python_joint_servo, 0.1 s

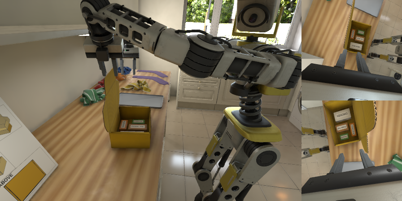R joints 96 32 -83 68 -76 92 -52, 547 -155 249, -2 28 -96, 100 0 -2, 48. L joints 100 22 -74 46 107 -100 -59, 578 130 326, -2 -43 -90, -100 1 2, 30. Torso joints 450. Base. Camera 448 740 487, -2 -92 -40, -100 1 2
right.servo_j([1.672, 0.562, -1.446, 1.187, -1.319, 1.611, -0.910])
right.gripper.move(0.048)
left.servo_j([1.739, 0.377, -1.293, 0.808, 1.866, -1.737, -1.038])
left.gripper.move(0.030)
torso.move(0.450)
base.move(0.000, 0.000, 0.000)

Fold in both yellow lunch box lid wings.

right.servo_j([1.677, 0.487, -1.443, 0.989, -1.323, 1.636, -1.028])
right.gripper.move(0.044)
left.servo_j([1.731, 0.303, -1.277, 0.714, 1.867, -1.717, -1.059])
